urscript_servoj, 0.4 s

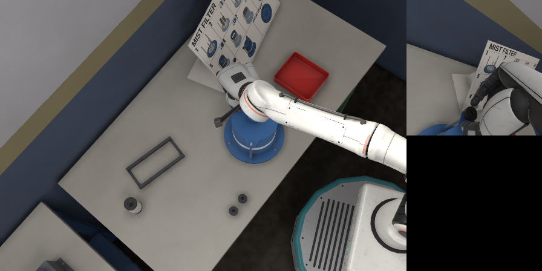R joints 13 9 97 -44 53 37, 656 -204 1056, 1 -2 -100, 67 -74 2, 19, tips 22 38 177, 22 95 178, 9 62 105, -14 57 94, -30 56 84. Torso joints 461. Camera 474 298 2308, 18 -27 -95, -95 -29 -9
servoj([0.2294, 0.1656, 1.6927, -0.7750, 0.9201, 0.6489])
rq_move(219)
set_thumb([0.022, 0.038, 0.177])
set_index([0.022, 0.095, 0.178])
set_middle([0.009, 0.062, 0.105])
set_ring([-0.014, 0.057, 0.094])
set_little([-0.030, 0.056, 0.084])
set_torso([0.461])

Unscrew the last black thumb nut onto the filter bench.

servoj([0.1656, 0.2371, 1.6035, -0.9789, 1.1738, 0.9145])
set_index([0.021, 0.095, 0.178])
